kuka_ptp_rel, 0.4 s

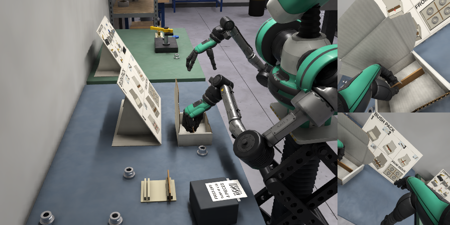R joints -13 35 52 143 61 -104 4, 306 -394 188, 0 0 -100, 100 0 0, 96, tips 15 -12 123, 21 106 124, 4 106 125, -13 107 122, -28 104 102. L joints 50 7 -76 108 10 -103 79, 382 -104 41, 0 -1 -100, -100 -1 0, 0, tips 15 -40 124, 23 -54 125, 6 -54 125, -10 -42 56, -22 -42 51. Torso joints 288. Base. Camera 548 1037 717, -5 -88 -47, -100 6 -1

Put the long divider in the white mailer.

L: PTP_REL {A1 -0.49, A2 0.05, A3 -0.42, A4 -0.59, A5 -0.23, A6 0.45, A7 0.05}
